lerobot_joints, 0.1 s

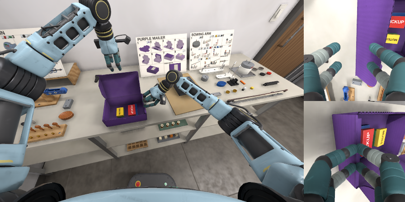R joints 58 21 -59 80 89 -76 -56, 498 33 81, -12 64 -76, -16 74 65, 0, tips 18 -1 129, 19 9 131, -19 9 132, -19 -4 129. L joints 99 28 -74 70 81 -104 51, 595 180 276, 20 4 -98, -96 -19 -21, 45, tips 18 31 131, 19 -30 131, -19 -30 131, -19 31 131. Torso joints 699. Base. Head 0 50. Camera 128 0 545, 64 0 -77, 0 -100 0
{"right_j1.pos": 57.7, "right_j2.pos": 21.1, "right_j3.pos": -58.6, "right_j4.pos": 79.6, "right_j5.pos": 89.4, "right_j6.pos": -76.2, "right_j7.pos": -55.9, "right_grip.pos": 0, "right_thumb_x.pos": 18.4, "right_thumb_y.pos": -1.4, "right_thumb_z.pos": 129.1, "right_index_x.pos": 18.6, "right_index_y.pos": 8.9, "right_index_z.pos": 131.1, "right_middle_x.pos": -18.6, "right_middle_y.pos": 8.5, "right_middle_z.pos": 131.8, "right_ring_x.pos": -18.6, "right_ring_y.pos": -4.0, "right_ring_z.pos": 129.0, "left_j1.pos": 98.6, "left_j2.pos": 28.4, "left_j3.pos": -74.3, "left_j4.pos": 69.7, "left_j5.pos": 80.5, "left_j6.pos": -103.6, "left_j7.pos": 51.0, "left_grip.pos": 40, "left_thumb_x.pos": 18.4, "left_thumb_y.pos": 30.7, "left_thumb_z.pos": 130.9, "left_index_x.pos": 18.6, "left_index_y.pos": -30.1, "left_index_z.pos": 131.2, "left_middle_x.pos": -18.6, "left_middle_y.pos": -30.5, "left_middle_z.pos": 131.1, "left_ring_x.pos": -18.6, "left_ring_y.pos": 30.5, "left_ring_z.pos": 131.1, "t1.pos": 698.9, "forward.pos": 0.0, "left.pos": 0.0, "turn_left.pos": 0.0, "pan.pos": -0.1, "tilt.pos": 50.0}

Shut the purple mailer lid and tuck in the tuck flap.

{"right_j1.pos": 57.6, "right_j2.pos": 20.6, "right_j3.pos": -59.2, "right_j4.pos": 78.6, "right_j5.pos": 89.0, "right_j6.pos": -76.2, "right_j7.pos": -56.1, "right_grip.pos": 0, "right_thumb_x.pos": 18.4, "right_thumb_y.pos": 0.7, "right_thumb_z.pos": 128.4, "right_index_x.pos": 18.6, "right_index_y.pos": 0.2, "right_index_z.pos": 127.8, "right_middle_x.pos": -18.6, "right_middle_y.pos": -3.7, "right_middle_z.pos": 127.2, "right_ring_x.pos": -18.6, "right_ring_y.pos": 0.0, "right_ring_z.pos": 127.2, "left_j1.pos": 97.2, "left_j2.pos": 28.7, "left_j3.pos": -74.7, "left_j4.pos": 70.4, "left_j5.pos": 79.9, "left_j6.pos": -102.3, "left_j7.pos": 51.2, "left_grip.pos": 42, "left_thumb_x.pos": 18.4, "left_thumb_y.pos": 31.4, "left_thumb_z.pos": 131.3, "left_index_x.pos": 18.6, "left_index_y.pos": -31.1, "left_index_z.pos": 131.2, "left_middle_x.pos": -18.6, "left_middle_y.pos": -31.4, "left_middle_z.pos": 131.1, "left_ring_x.pos": -18.6, "left_ring_y.pos": 31.5, "left_ring_z.pos": 131.1, "t1.pos": 698.2, "forward.pos": 0.0, "left.pos": 0.0, "turn_left.pos": 0.0, "pan.pos": -0.1, "tilt.pos": 50.0}
